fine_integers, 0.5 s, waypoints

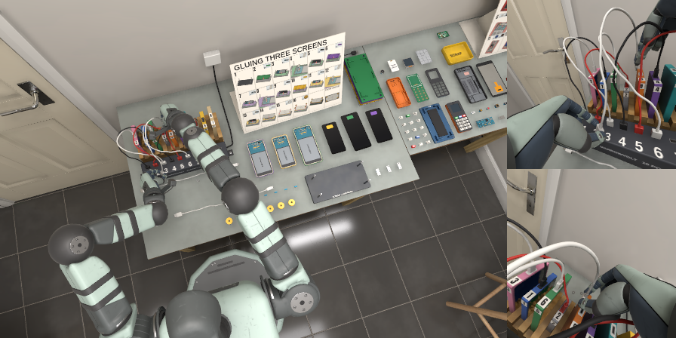R 693 34 195, 2 35 -94, 100 -1 2, 1, tips 12 30 105, 14 50 105, 6 38 53, -8 37 47. L 544 94 128, 43 -44 -79, -71 -70 0, 5, tips 13 -27 104, 13 -50 105, 6 -38 53, -8 -36 47. Base. Camera 184 -106 1253, 25 -10 -96, -28 -96 2
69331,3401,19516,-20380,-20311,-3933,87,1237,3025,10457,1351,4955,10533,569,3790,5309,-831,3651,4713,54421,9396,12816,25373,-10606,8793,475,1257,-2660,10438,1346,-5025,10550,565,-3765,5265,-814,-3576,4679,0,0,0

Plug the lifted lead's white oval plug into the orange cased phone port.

68886,2424,19223,-20373,-20311,-3925,0,1333,3985,10168,1507,4105,10249,568,3794,5304,-830,3658,4716,54115,9593,11960,25382,-10613,8781,0,1392,-3631,10148,1504,-4104,10216,563,-3719,5304,-809,-3500,4747,2,0,2
